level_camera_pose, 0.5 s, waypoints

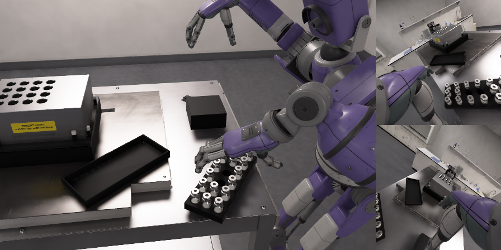R 68 334 909, 0 100 0, -99 0 -13, 96, tips 15 -12 123, 21 106 124, 4 106 125, -13 107 122. L 110 484 559, 1 99 15, 100 0 -8, 96, tips 15 36 106, 21 -130 107, 4 -130 108, -13 -131 104. Camera 654, 0 56 83, 100 0 0
R517583477500600500401500487096t500500500i500500500m500500500r500500500 L527621390501599515600500492096t500500500i500500500m500500500r500500500

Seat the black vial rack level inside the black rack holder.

L525631420501600509588503453096t500500501m500501500
